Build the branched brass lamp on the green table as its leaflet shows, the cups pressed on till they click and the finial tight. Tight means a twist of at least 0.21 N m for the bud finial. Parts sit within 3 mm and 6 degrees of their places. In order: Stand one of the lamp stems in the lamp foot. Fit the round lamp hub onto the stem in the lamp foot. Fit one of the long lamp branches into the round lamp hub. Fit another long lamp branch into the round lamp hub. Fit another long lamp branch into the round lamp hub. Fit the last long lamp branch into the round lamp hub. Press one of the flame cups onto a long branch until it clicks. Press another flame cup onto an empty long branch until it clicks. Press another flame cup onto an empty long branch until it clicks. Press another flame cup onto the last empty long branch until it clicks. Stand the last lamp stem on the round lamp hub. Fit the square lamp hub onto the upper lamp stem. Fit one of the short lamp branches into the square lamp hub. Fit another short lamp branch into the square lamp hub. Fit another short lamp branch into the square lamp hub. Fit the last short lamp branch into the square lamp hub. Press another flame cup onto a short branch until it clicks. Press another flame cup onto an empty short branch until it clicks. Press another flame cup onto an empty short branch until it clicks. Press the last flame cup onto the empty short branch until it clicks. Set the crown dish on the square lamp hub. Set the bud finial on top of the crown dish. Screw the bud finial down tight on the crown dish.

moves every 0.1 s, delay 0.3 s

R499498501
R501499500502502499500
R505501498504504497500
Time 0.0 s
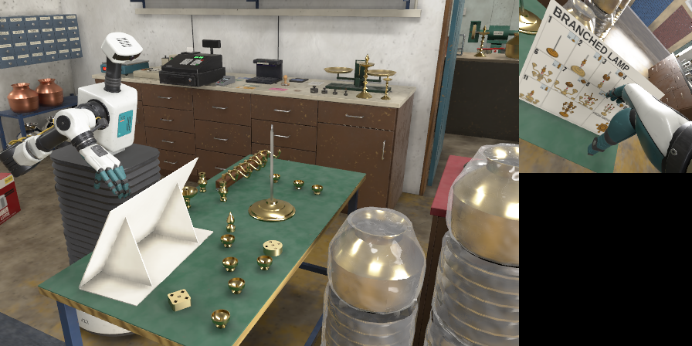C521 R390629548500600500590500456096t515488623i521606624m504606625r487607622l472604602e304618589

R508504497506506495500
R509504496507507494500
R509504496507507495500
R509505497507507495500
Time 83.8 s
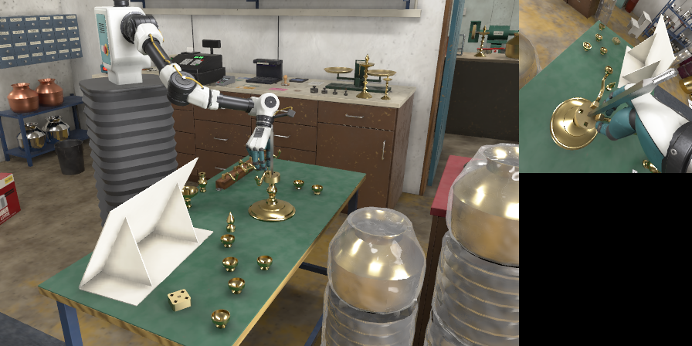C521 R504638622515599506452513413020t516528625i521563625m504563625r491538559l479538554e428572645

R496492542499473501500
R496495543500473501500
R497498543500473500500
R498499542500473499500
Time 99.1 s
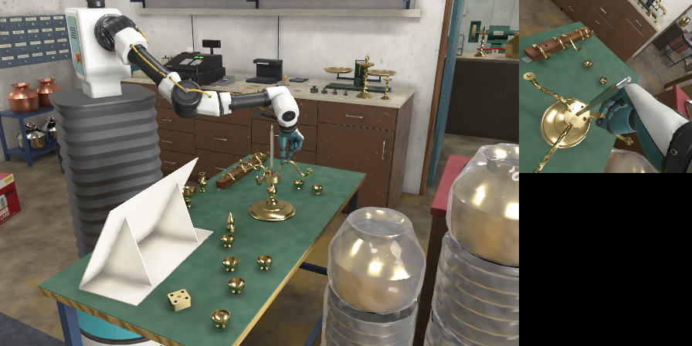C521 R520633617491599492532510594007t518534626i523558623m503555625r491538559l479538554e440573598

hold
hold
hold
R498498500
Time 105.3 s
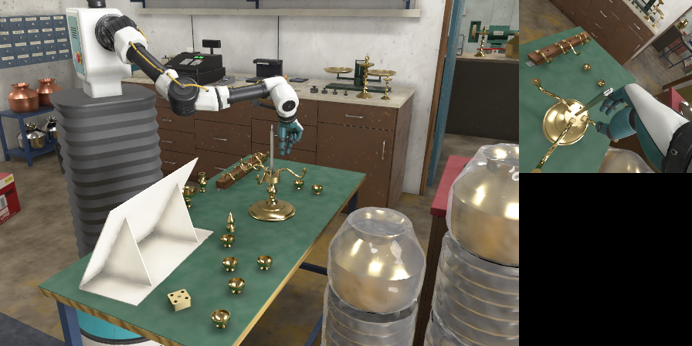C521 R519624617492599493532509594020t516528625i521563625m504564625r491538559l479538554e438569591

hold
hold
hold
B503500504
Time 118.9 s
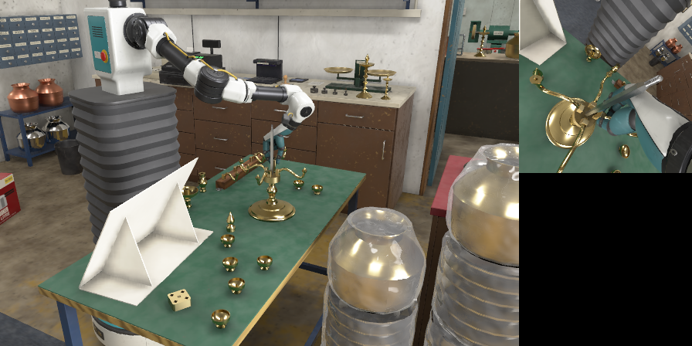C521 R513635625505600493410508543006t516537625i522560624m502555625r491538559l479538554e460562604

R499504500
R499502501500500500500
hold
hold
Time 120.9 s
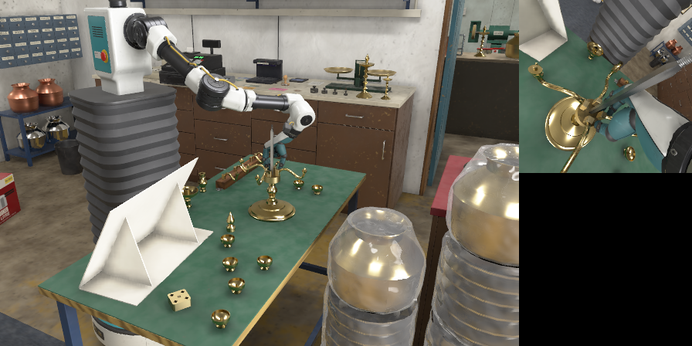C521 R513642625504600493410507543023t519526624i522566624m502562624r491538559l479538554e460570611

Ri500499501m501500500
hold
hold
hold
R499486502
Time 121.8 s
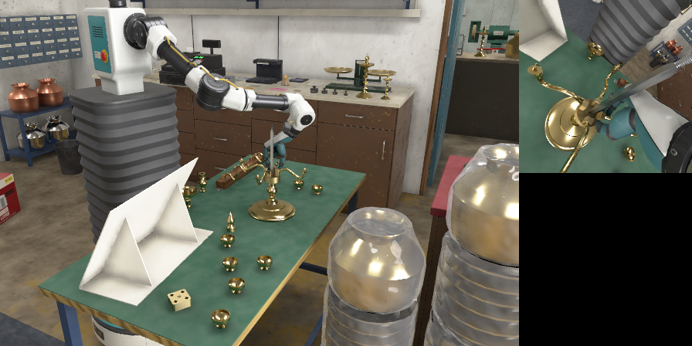C521 R513640625504600493410507543020t517528625i521563626m504564625r491538559l479538554e460568609

R498492501
hold
hold
Rt498490500i503512500m502512500r499502506l500501504
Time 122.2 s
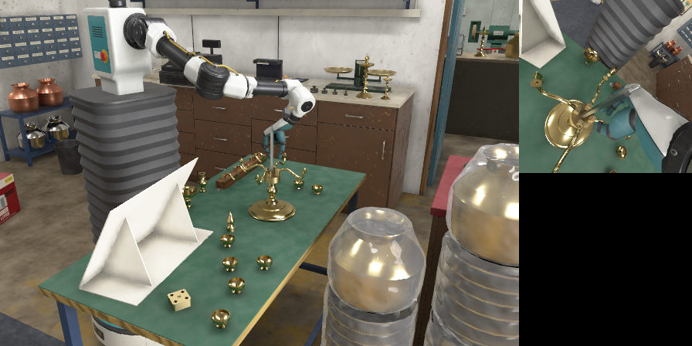C521 R513630626505600493410507543020t517528625i521563626m504564625r491538559l479538554e461558603

Rt498478500i502519500m502519500
Rt499472500i502533500m502533500
Rt500470498i501533498m501528500r500501503
Rt501479498m500520500l500500501
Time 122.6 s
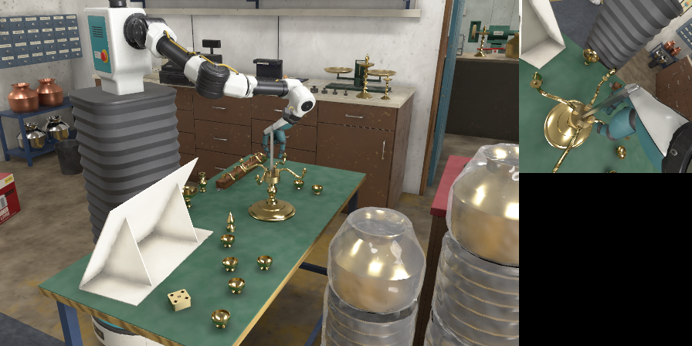C521 R512630626504600493410507543030t516524625i522569626m505569626r490539562l479538556e461558603

Rt500488498m500512499l500500501
Rt500494499
hold
Rt500499500
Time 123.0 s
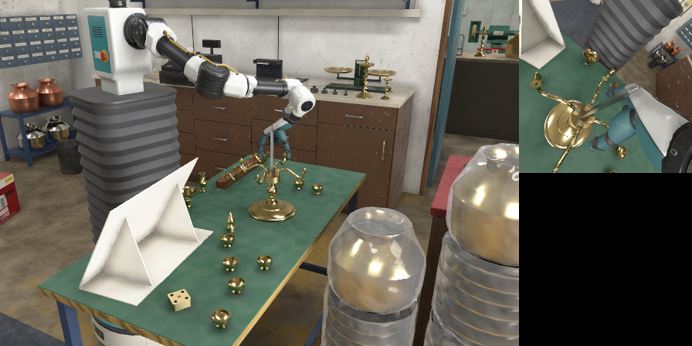C521 R512630626504600493410507543096t515490624i524605624m506603626r490540566l478539559e461558603

hold
R499497503500503500500t500512501i500485501m500488500
R501494505500508500500
R503491509499515501500t500514501i500487500m500488500
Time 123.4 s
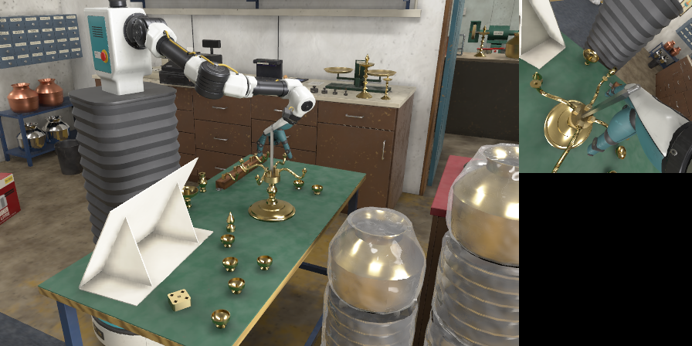C521 R512630626504600493410507543096t515488623i524606624m506606625r490540566l478539559e461558603

R504488514499522501500t500505500
R505488517499526501500t500506500i500498500m500495500
R506489517499527502500t500503500i500498500m500499500
R507491517500526502500t500511501i500494501m500495500r500500498l501501499
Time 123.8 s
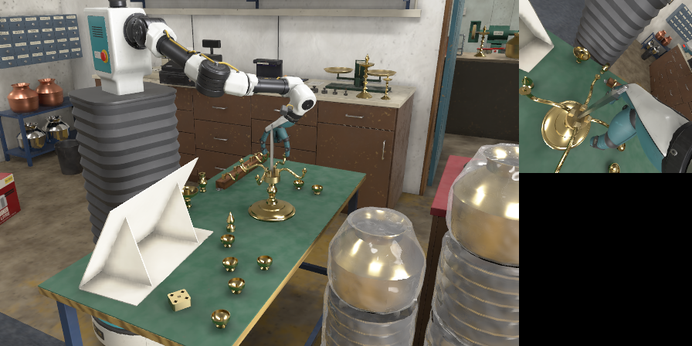C521 R514627630502600492421506561074t515502624i524590625m506593625r490540566l478539559e462555602

R507492516500525501500t500504500i500498500m500498500r500500499l501500500
R507494516500524501500t500499500i500501500m500498500l500500501
R507495517500525502500r500500501l500500501
R508497518500526502500
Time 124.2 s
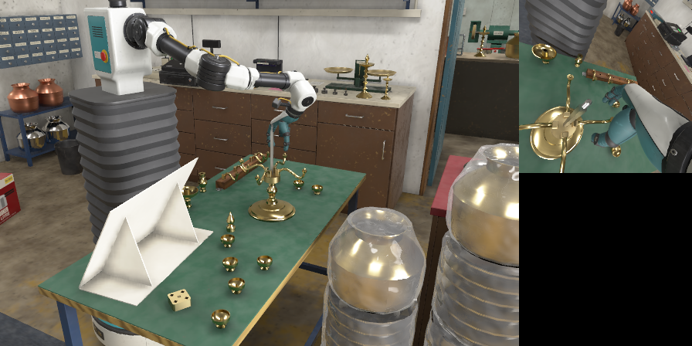C521 R517624636496600491445505584065t515508625i524586626m506589625r490540566l479539559e462552601

R509499519500528502500t500499500
R509500519501528501500
R508501517501527501500
R508502516501525501500
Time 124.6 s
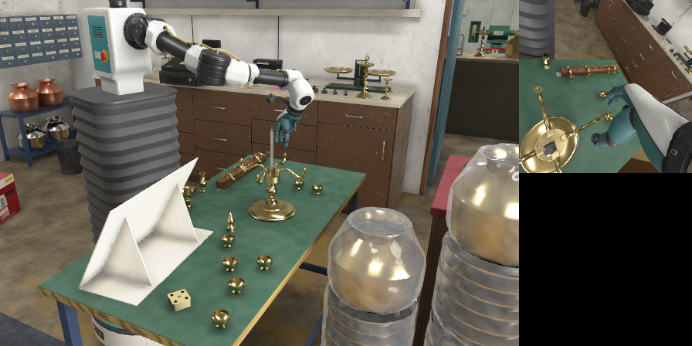C521 R520623643490599493480505598068t515505625i524588625m506589625r490540566l479539560e462548599

R508504516501525501500
R508505515501525501500
R507506515501525501500
R507506514501524501500
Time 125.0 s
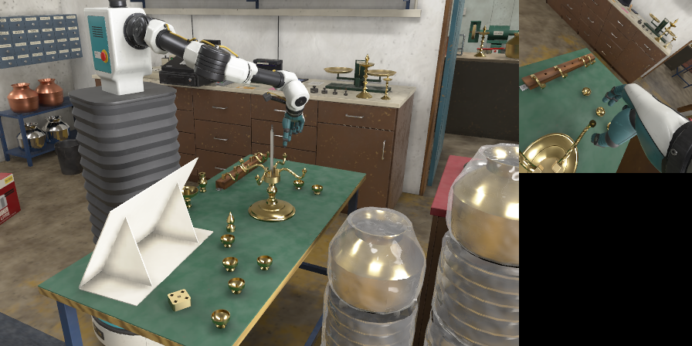C521 R524625650486599499519504598068t515505625i524588625m506589625r490540566l479539560e462544597

R506505513501521501500
R505505512501520501500
R505507512501522500500
R506508512502522500500
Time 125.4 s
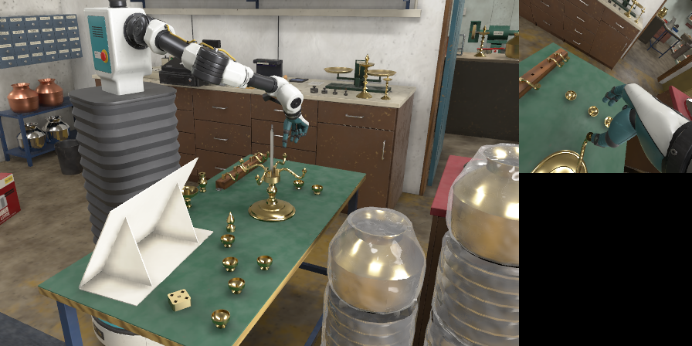C521 R528628657484599507555503583068t515505625i524588625m506589625r490540566l479539560e460548596

R505507512502521500500
R505507511501521500500
R506508511501522500500
R506509512502524500500
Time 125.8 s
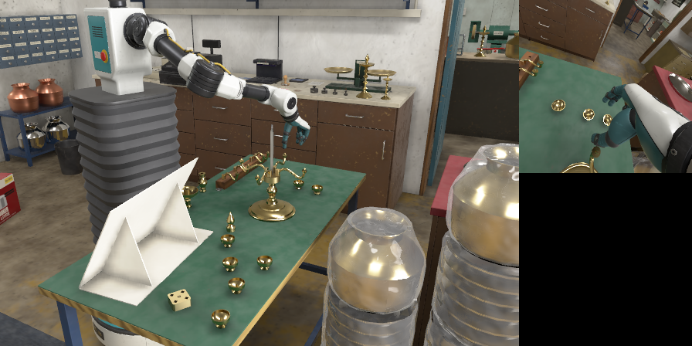C521 R531631661486598513576502565068t515505625i524588625m506589625r490540566l479539560e456556597

R506510513502525500500
R506511513502526499500
R507511513501526499500
R507511513501526500500
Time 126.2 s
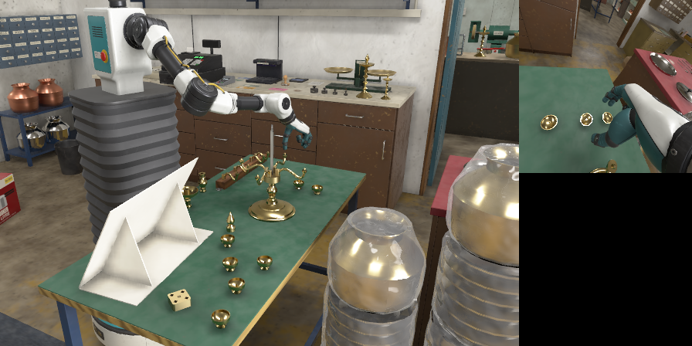C521 R534635666491598519593502536068t515505625i524588625m506589625r490540566l479539560e450572602

R506512513501526499500
R507515513501525499500
R508518515501523499500
R507524512501517499500
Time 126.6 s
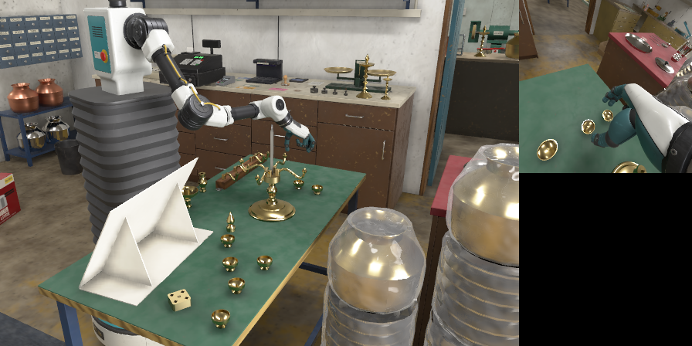C521 R538641672501597524600501494068t515505625i524588625m506589625r490540566l479539560e443591620

R503535505
R496540492
R489537479
R487531478
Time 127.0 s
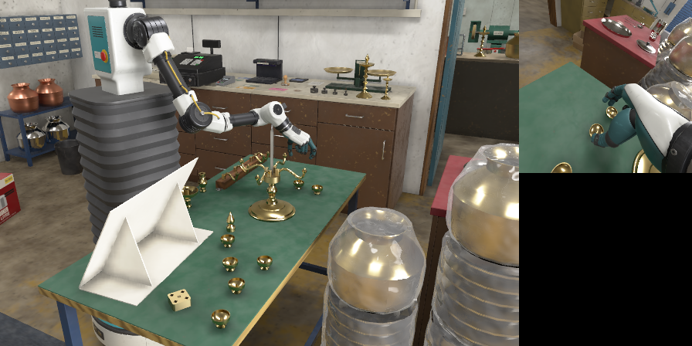C521 R541650676508597525596500470068t515505625i524588625m506589625r490540566l479539560e441597634

R492522489
R497514499
hold
hold
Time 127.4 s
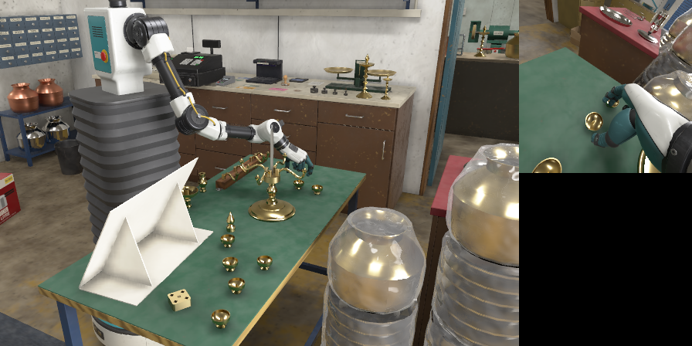C521 R538665670508597525596500470068t515505625i524588625m506589625r490540566l479539560e438599635

hold
hold
hold
hold
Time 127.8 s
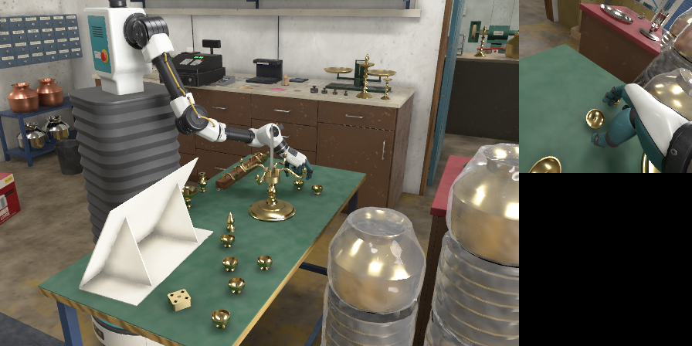C521 R538668670508597525596500470068t515505625i524588625m506589625r490540566l479539560e437600636

hold
R500499500
hold
hold
hold
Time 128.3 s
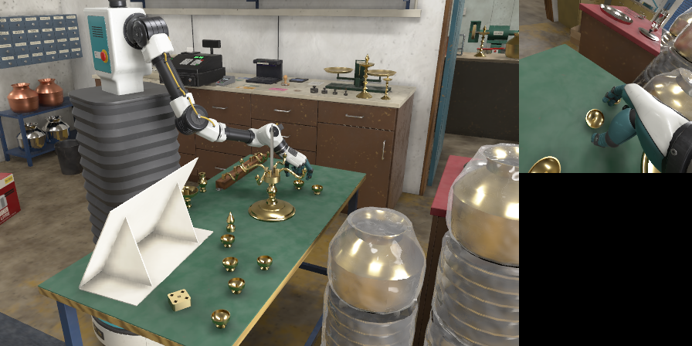C521 R538668670508597525596500470068t515505625i524588625m506589625r490540566l479539560e437600636

R500508503
R502517505
R501519506
R501513505
R500507503
